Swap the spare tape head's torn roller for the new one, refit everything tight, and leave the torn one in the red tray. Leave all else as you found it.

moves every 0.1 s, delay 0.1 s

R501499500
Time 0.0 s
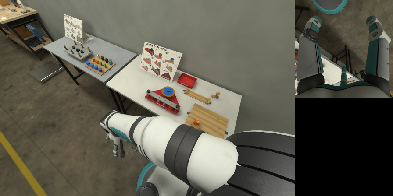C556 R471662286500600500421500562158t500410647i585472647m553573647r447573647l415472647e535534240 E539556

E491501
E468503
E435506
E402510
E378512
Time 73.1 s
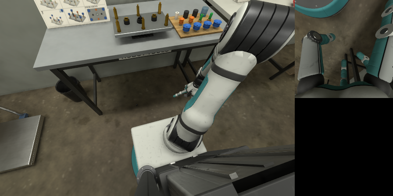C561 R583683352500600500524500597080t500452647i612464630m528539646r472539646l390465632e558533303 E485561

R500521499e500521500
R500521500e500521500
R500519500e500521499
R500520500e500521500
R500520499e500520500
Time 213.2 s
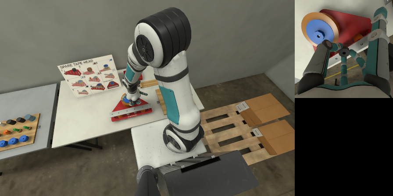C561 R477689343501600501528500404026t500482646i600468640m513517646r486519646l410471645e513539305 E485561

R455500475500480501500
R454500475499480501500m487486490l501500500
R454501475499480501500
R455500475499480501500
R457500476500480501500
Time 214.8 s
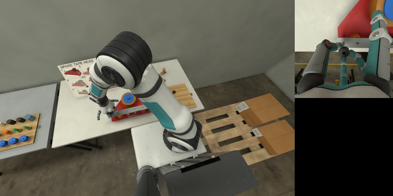C561 R437690321500600500578500438027t500482646i595469643m512518646r485519646l411471645e493546294 E485561

R500509501i498501501r510490493
R500510501
R500509500
R500508500i498500501m491490494
R501507499
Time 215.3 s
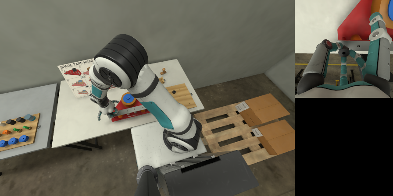C561 R437695322500600500578500438027t500482646i592470644m512518646r486519646l411471645e490548296 E485561

R502505499
R502503499
R501502499
hold
Rt500515492m490489493r510488493
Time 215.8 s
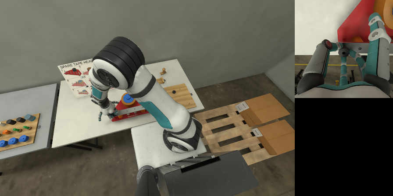C561 R437698322500600500578500438027t500482646i591470645m513518646r486519646l411471645e488550297 E485561

Rt500514492i499500500m490490493r509489493
Rt500513493m491491494r509489494
Rt500514492m490490493r510489493
R502499500500501500500t500519489m487486490r512485490l499500500
R502499500500505500500t500530479i501500499m482478482r518477482l498499499
R502499500500510500500t500531477m481476480r519475480l499500500
R502499500500521500500i500501500
R502499499500533500500m481477481l501500500
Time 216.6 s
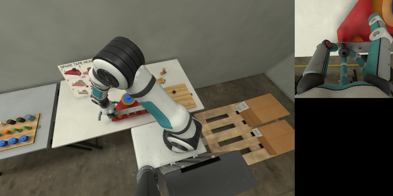C561 R437698322500600500573500432025t500483646i590471644m513517646r486519646l410471645e488550297 E485561

R503499499501543500500t500531476i499500501m480476479r520474478
R503499499501548500500t500532475m479475478r521473477l501500500
R503499499500551500500
R503499499500552500500
R503499499500552500500
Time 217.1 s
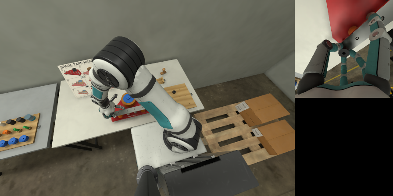C561 R437698322500600500503500400025t500483645i590471645m513517646r486519645l411471645e488550297 E485561

R502499499500552500500
R502499499500552500500
R502499499501551500500
R502499499501551500500
R502499498500552500500
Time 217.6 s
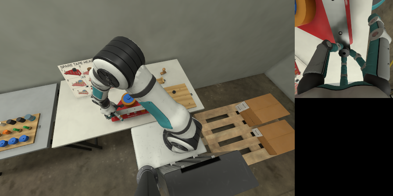C561 R438698321500600500419501442025t500483645i589471645m513517646r487519645l411471645e488550297 E485561

R502499499500552500500m477476478r520472477
R502499499500552500500
R501498499500552500500
R501498499500552500500
R501499499500552500500
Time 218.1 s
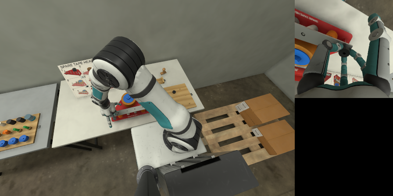C561 R438698321500600500406500535025t500483645i589471645m513517646r487519645l411471645e489550296 E485561

R501499499500551500500
R501498499500551500500
R501498500500552500500
R501498500500552500500
R501498500500552500500m476476477r519472477
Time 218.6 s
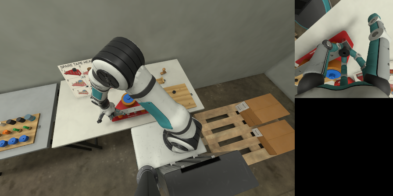C561 R437698320500600500476500597025t500483645i589471645m513517646r487519645l411471645e488550296 E485561

R501498500500552500500
R502498500500552500500
R502498500500552500500
R502498500500552500500
R502498500500552500500
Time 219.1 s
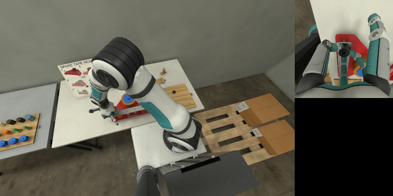C561 R436698320500600500567500574025t500483645i589471645m513517646r486519645l411471645e488550296 E485561

R502498500500552500500
R503498500500551500500
R503498500500542500500
R502498500500529500500
R502498499500516500500
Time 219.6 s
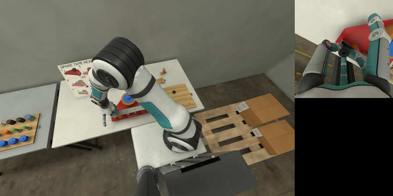C561 R436698321500600500600500491025t500483645i589471645m512517646r486518645l411471645e488550296 E485561

hold
hold
Rt500529479m480477481r520475480
R502498499500498500500t500514492m490490493r510488493
Rt500499500m499500500r500499500
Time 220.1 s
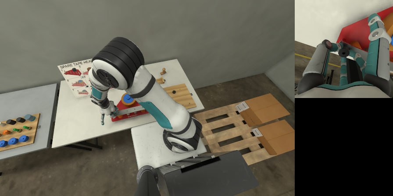C561 R437698321500600500597500477025t500482646i589471645m512517646r485519646l411471645e488550296 E485561

R502498499500498500500m500501500r500501500
R501499499500498500500m500501500r500501500
R501499499500497501500t500501499m500501499r500501499
R502498498500495501500t500499499i502500499m501501499r499501499l498500499
R504498498500492500500t500493499i505498497m503505499r497505499l494498497
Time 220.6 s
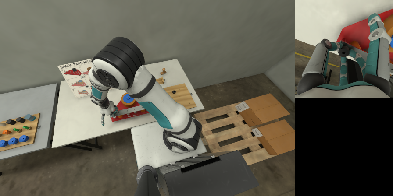C561 R437698321499600500598501481030t500479646i590471645m514519646r484520646l411471645e488550297 E485561

R503498498500483500500t500489499i513496492m505507500r495508500l486495492
R502498499500471500500t500489500i513496492m504506501r497506501l484495490
R501499500500460500500t500494501i513496491
R501499500500452500500t500499501i510497492m501501501r501500501l490497493
R501499499500449500500i509497493l493498495
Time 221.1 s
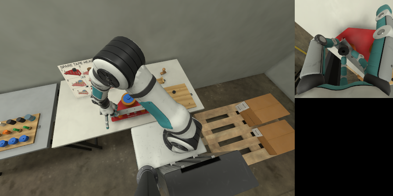C561 R437697321500600500595500532049t500467646i604466636m518525646r480527646l395466635e488550297 E485561

R501499499500448500500l494498495
R501499500500448500500
R501499500500448500500i502499498
R501499499500448500500l497499497
R501499499499449500500i501500499
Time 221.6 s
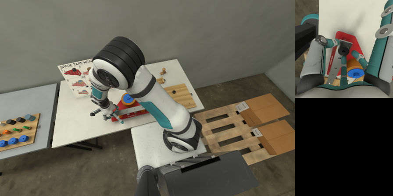C561 R437697321500600500526500597047t500468646i612463630m518526647r481526646l390464632e488550297 E485561

R501499499499449500500
R502499500500448500500l498499498
R502499499500448500500
R501499499500448500500
R501499499500448500500
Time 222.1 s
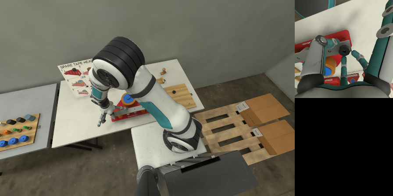C561 R437697321501600500434501575047t500468646i613464629m518526647r481526646l387463629e488550297 E485561

R501499500500448500500
R501499500500449500500
R501499499500449500500
R501499499500448500500
R502499499500448500500
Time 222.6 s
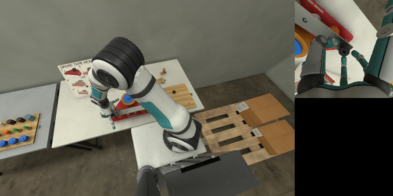C561 R437697321501600500403501478047t500468646i613464629m518526647r481526646l387463629e488550296 E485561

R502499499500448500500
R501499500500448500500
R501499500500448500500
R501499499500449500500
R501499499500449500500
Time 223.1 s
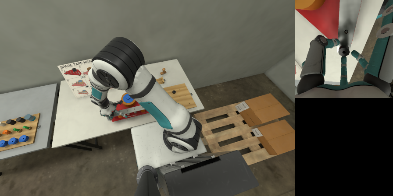C561 R437698321501600501455501411047t500468646i613464629m518526647r481526646l387463629e488550296 E485561

R501499499500448500500
R502499500500448500500
R502499500500448500500
R501498499500449501500
R501498499500458501500
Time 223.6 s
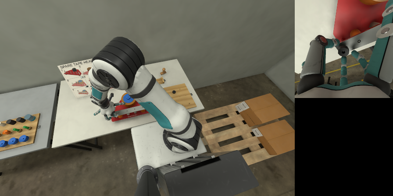C561 R437698321500600501549501413047t500468646i613464629m518526647r481526646l387463629e488550296 E485561

R501499500500471500500
R501499500500484500500
hold
hold
R501499499500501500500m500499500
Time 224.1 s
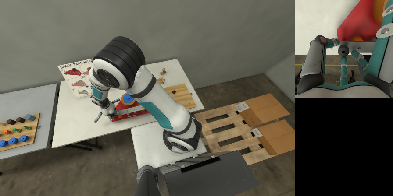C561 R437697321500600501578501438047t500468646i613464629m518526647r481526646l387463629e488550296 E485561

R501499499500502500500t500504500m498496500r502497500
Rm497496500r503496500
R502499499500502500500t500505500m497496500
R502499499500502500500t500505500m497496500r503496500
R501499499500502500500t500504500m497496500r503496500
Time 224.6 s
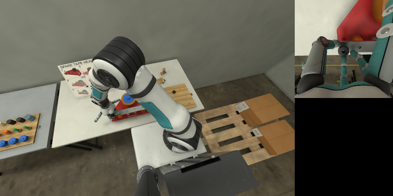C561 R437697321500600500576500435038t500473646i613464629m516522647r484523647l387463629e488550296 E485561

R501499499500502500500t500505500m497496500r503496500
R501499499500504500500t500505500m497495500r503496500
R501499499500507500500t500501500m497495500r503496500
R502499499500510500500t500499500m499499500r503496500
R502499499500519500500t500509496i499500501m494494496r504494497l501500501
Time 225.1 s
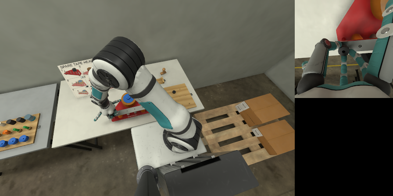C561 R437697321500600500570500429029t500477647i613464629m513517648r487518647l387463629e488550296 E485561

R501500500500530501500t500524486i495501504m487484488r511484489l503501503
R500500500500540501500t500534476i494502505m481476479r516476480l506502506
R501499500500547500500t500536472i494502505m480473476r517472477l508503507
R501498500500551500500i494502505l507503506
R501498500500552500500i494502505l506502505
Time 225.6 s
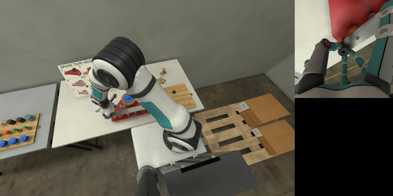C561 R437698321500600500509500400024t500480645i607465634m512516646r490517646l393465635e488550296 E485561

R501498500500551500500i494502504r516472477l506502505
R501498500500551500500t500534474i494502504
R502498500501551500500i494502504
R502498500501552500500i493502504r515472477
R502498500500552500500i493502504r515471477
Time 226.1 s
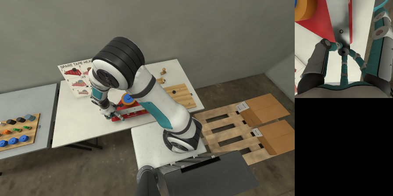C561 R437698321500600501423500436024t500480645i598468640m512516646r490517646l400468640e488550296 E485561

R502498500500551500500i493502504
R502498500500552499500i494502503
R502498500500553500500
R503498500500553500500
R503498500500554500500
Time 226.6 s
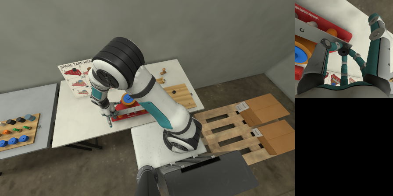C561 R437698321500600500404500529024t500480645i590471645m512516646r490517646l400468640e488550296 E485561

R503498500500554500500
R503498499500552500500
R503498499500551500500
R503498499499551500500r514471477
R503498499499552500500
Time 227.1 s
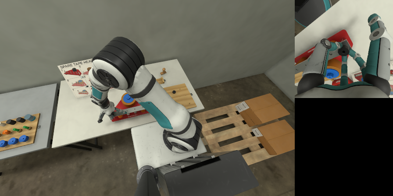C561 R437698321500600500481500598024t500480645i589471645m512516646r490517646l400468640e488550297 E485561

R503498499500552499500
R503497499500551499500
R503497498500551500500
R502498498500551500500
R502497498500551500500
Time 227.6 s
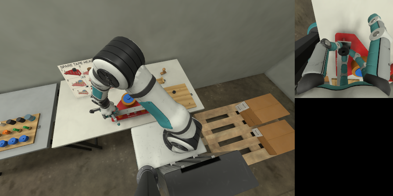C561 R437698321500600500571500571024t500480645i589471645m512516646r490517646l400468640e488550296 E485561

R502497498500551500500t501534474m481473476r513470477
R502497498500551500500
R502497499500550500500
R502497499500540500500
R501497498500526500500
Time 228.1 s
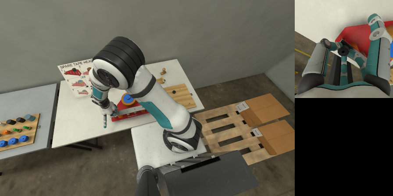C561 R437698321500600500600500494024t500479646i589471645m511515646r489516646l400468640e488550296 E485561

R501497498500513500500
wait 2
Rt501529481m485477483r514477483
Rt500512494m494491495r505490495
R501497499500498500500t500499500m499500500r499500500
R501498499500497500500m500501500r499500500
